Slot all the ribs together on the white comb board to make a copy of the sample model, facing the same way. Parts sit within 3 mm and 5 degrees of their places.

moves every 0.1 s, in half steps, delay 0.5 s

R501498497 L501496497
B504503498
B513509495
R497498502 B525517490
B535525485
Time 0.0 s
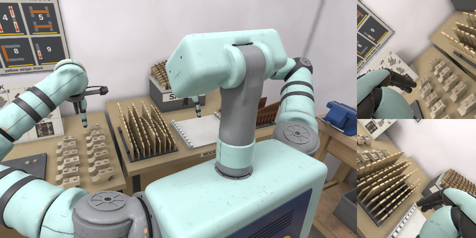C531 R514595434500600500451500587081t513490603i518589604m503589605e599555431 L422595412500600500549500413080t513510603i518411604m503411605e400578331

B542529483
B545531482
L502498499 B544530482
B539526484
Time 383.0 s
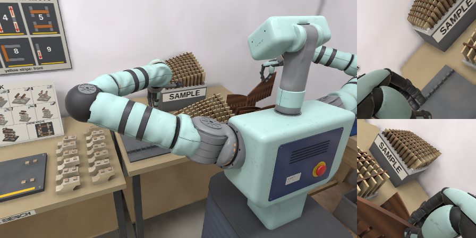C531 R608594513497600503441496580002t512531604i517545605m503547605e686563456 L477606457500600501540501408012t513473605i518449605m503448605e446560372

R480486498501486502500
R477490497501484502500
R474492494501482502500
R471492494500478500500
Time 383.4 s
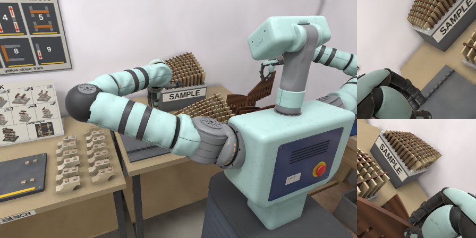C531 R607592513497600503439496579002t512531604i517545605m503547605e686564458 L477606457500600501540501408012t513473605i518449605m503448605e446560372

R469494495502476499500
R465496495501474502500
R463496496501472502500
R462496494501470502500
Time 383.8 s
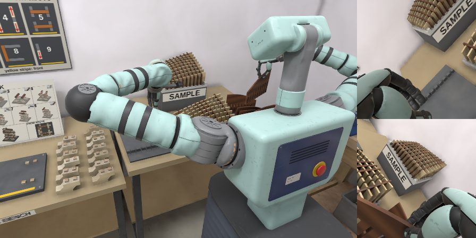C531 R602590513496600503431495572002t512531604i517545605m503547605e683567462 L477606457500600501540501408012t513473605i518449605m503448605e446560372

R462498494501472502500
R460498495501472502500
R460496495501470502500
R462494494500470500500
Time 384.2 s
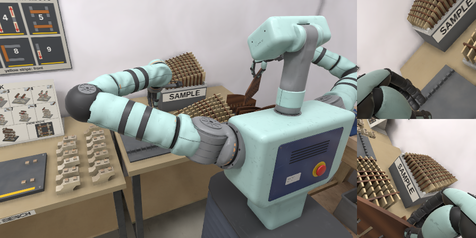C531 R595589512495600503419495558002t512531604i517545605m503547605e679571468 L477606457500600501540501408012t513473605i518449605m503448605e446560372

R462496494500472500500
R461496492501472502500
R462496494501472502500
R462496494501472502500t500509497
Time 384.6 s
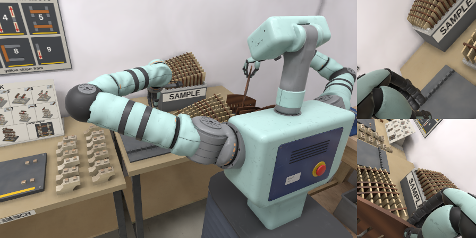C531 R586589512494600502408494539002t512531604i517545605m503547605e671575475 L477606457500600501540501408012t513473605i518449605m503448605e446560372

R462498494501472502500
R462498494501472502500
R462498494501472502500
R465500495503474501500
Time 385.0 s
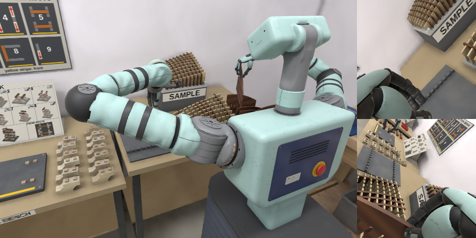C531 R577589511494600500402494517002t512531604i517545605m503547605e662579482 L477606457500600501540501408012t513473605i518449605m503448605e446560372

R469502495503478501500
R473504493501480502500
R475508493501482502500
R481514495500486500500
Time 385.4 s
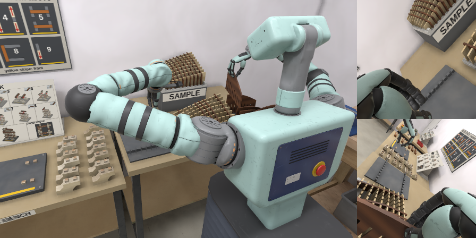C531 R568589510493600499400493495002t511531604i517545605m503547605e652581486 L477606457500600501540501408012t513473605i518449605m503448605e446560371

R486518496500488500500
R491518496500492500500
R495516499500496500500
R499510498
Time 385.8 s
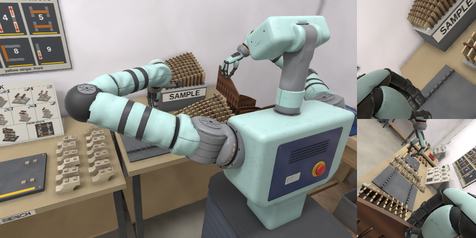C531 R561590509493600498403492477002t511531604i517545605m503547605e643582489 L477606457500600501540501408012t513473605i518449605m503448605e446560371

R501504497501498502500
R501500497
hold
hold
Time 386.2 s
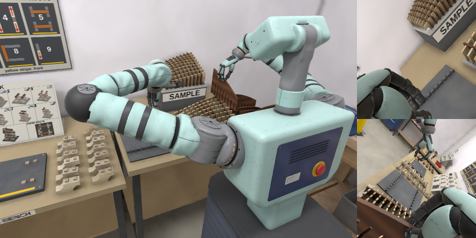C531 R557594509493600497406492468002t511531604i517545605m503547605e639585490 L477606457500600501540501408012t513473605i518449605m503448605e446560371

hold
hold
R503500498500502500500
R503504498
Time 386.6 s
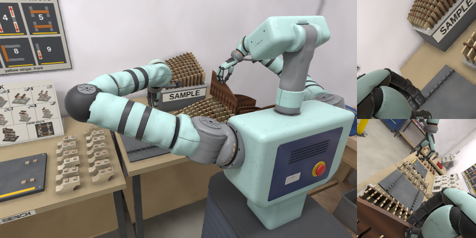C531 R556597509492600498406492466002t511531604i517545605m503547605e638586490 L477606457500600501540501408012t513473605i518449605m503448605e446560371

R503504498502502499500
R503504498
R503500498500502500500
hold
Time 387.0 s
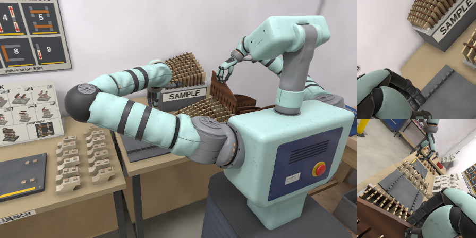C531 R556597509492600498406492466002t511531604i517545605m503547605e638586490 L477606457500600501540501408012t513473605i518449605m503448605e446560371

hold
Rt502510497
hold
hold
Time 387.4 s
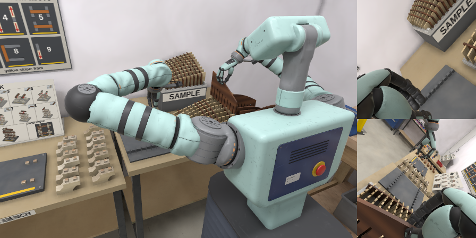C531 R557598509493600498406493468002t511531604i517545605m503547605e639587490 L477606457500600501540501408012t513473605i518449605m503448605e446560371

R501498497
R501500497
R502500496
R502500496
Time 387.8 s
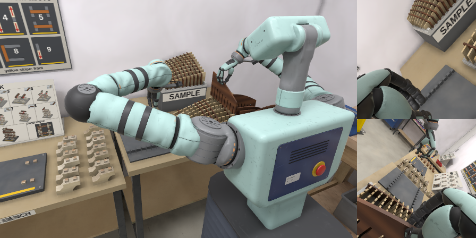C531 R557598509493600498405492468002t511531604i517545605m503547605e640587490 L477606457500600501540501408012t513473605i518449605m503448605e446560371

R501500497
R501502497
R501504497
R502506499
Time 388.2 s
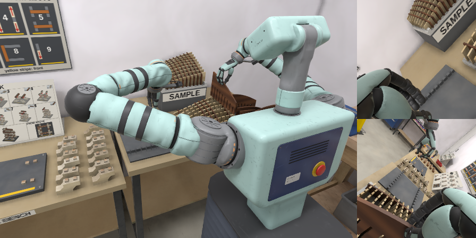C531 R557598509493600498405492468002t512531604i517545605m503547605e640588490 L477606457500600501540501408012t513473605i518449605m503448605e446560371

R502506499
R501506497
R502508496
R502508496
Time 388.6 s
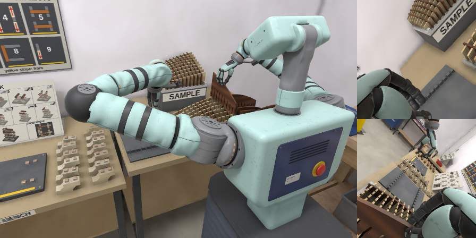C531 R557599509493600498405492468002t512531604i517545605m503547605e640588490 L477606457500600501540501408012t513473605i518449605m503448605e446560371

R502506499
R502506499
R502508496
R502508499
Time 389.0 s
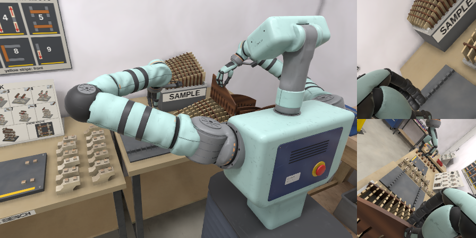C531 R557602509493600498405492468002t512531604i517545605m503547605e640589490 L477606457500600501540501408012t513473605i518449605m503448605e446560371

R502506499
R502506499
R502506499
R501506497
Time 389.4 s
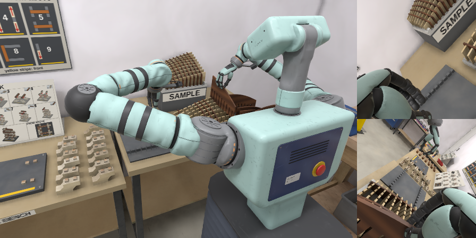C531 R557604509493600498406492468002t512531604i517545605m503547605e640591489 L477606457500600501540501408012t513473605i518449605m503448605e446560371

R501506497
R501506497
R502508496
R502508496
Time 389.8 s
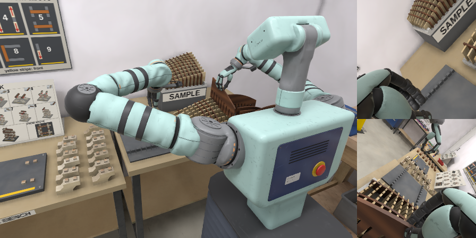C531 R557606509493600498406492468002t512531604i517545605m503547605e641592489 L477606457500600501540501408012t513473605i518449605m503448605e446560371

R502506499
R502506499
R501506497
R501506497
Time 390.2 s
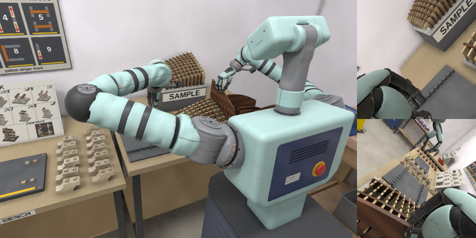C531 R557608509493600498405492468002t512531604i517545605m503547605e641594489 L477606457500600501540501408012t513473605i518449605m503448605e446560371

R501506497
R501506497
R501506497
R502506496
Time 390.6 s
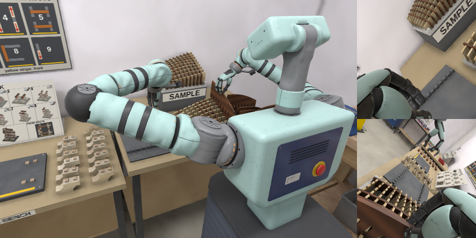C531 R557611509493600498406492468002t512531604i517545605m503547605e641595489 L477606457500600501540501408012t513473605i518449605m503448605e446560371

R503504498
hold
hold
R501496497
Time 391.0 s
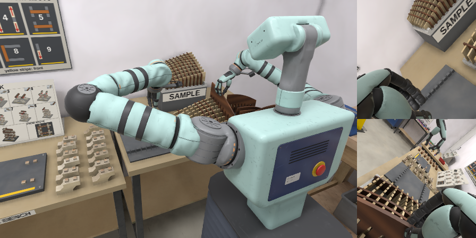C531 R557613509493600498405492468002t512531604i517545605m503547605e641597488 L477606457500600501540501408012t513473605i518449605m503448605e446560371

hold
hold
hold
R502498499497498499500
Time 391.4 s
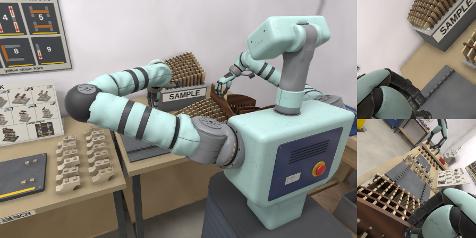C531 R557615509493600498405492468002t512531604i517545605m503547605e642598488 L477606457500600501540501408012t513473605i518449605m503448605e446560371

hold
R502500499500500500500
hold
R502500496
R502502496
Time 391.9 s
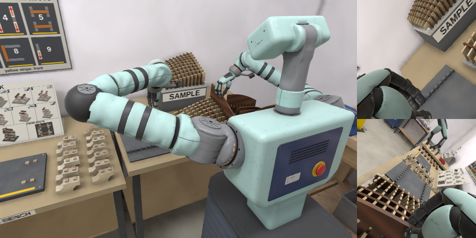C531 R557614509493600498405492468002t512531604i517545605m503547605e642598488 L477606457500600501540501408012t513473605i518449605m503448605e446560371

R502504499
R501504497
R501504497
R502506499
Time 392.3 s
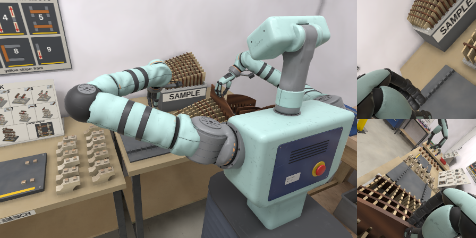C531 R557615509493600497406492468002t512531604i517545605m503547605e641598488 L477606457500600501540501408012t513473605i518449605m503448605e446560371

R502506499
R502506499
R502504499
R502504499
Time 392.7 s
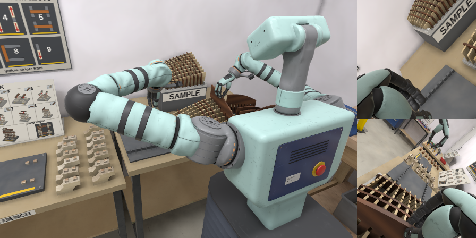C531 R557617509493600497406492468002t512531604i517545605m503547605e642599488 L477606457500600501540501408012t513473605i518449605m503448605e446560371

R501506497
R501506497i500494498
R501506497501500497500
R501506497
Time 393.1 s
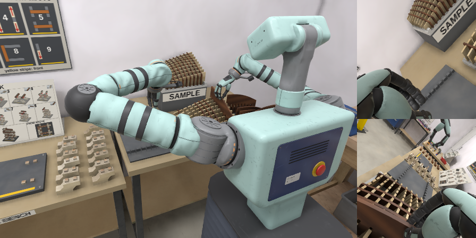C531 R557619509493600497406492468002t512531604i517545605m503547605e642600488 L477606457500600501540501408012t513473605i518449605m503448605e446560371

R502506499
R502506499
R501504497
R501504497
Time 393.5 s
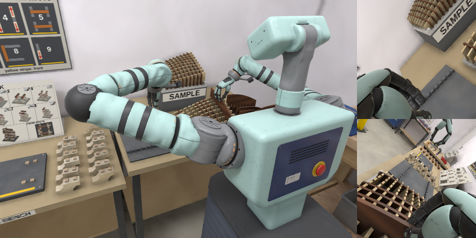C531 R557621509493600497406492468002t512531604i517545605m503547605e642601487 L477606457500600501540501408012t513473605i518449605m503448605e446560371

R502504499
R502506499
R502506496
R502506496
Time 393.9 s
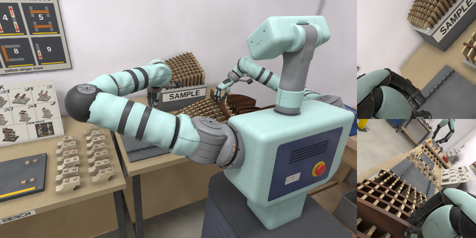C531 R557623509494600497406494468002t512532604i517545606m503547605e642602487 L477606457500600501540501408012t513473605i518449605m503448605e446560371

R502504496
R502504499
R502504499
R501506497
